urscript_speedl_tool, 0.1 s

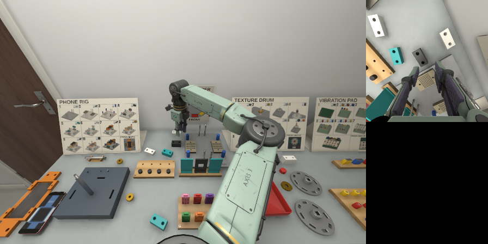R -16 454 539, 0 100 0, 53 0 85, 37. Base. Head 0 36. Camera 558, 0 59 81, 100 0 0

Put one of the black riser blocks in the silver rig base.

speedl(in_tool([0.040, -0.045, 0.011, -0.02, 0.01, -1.28]), a=5)
rq_move(177)
set_base([0.000, 0.000, 0.00])
set_head([0.00, 0.00])
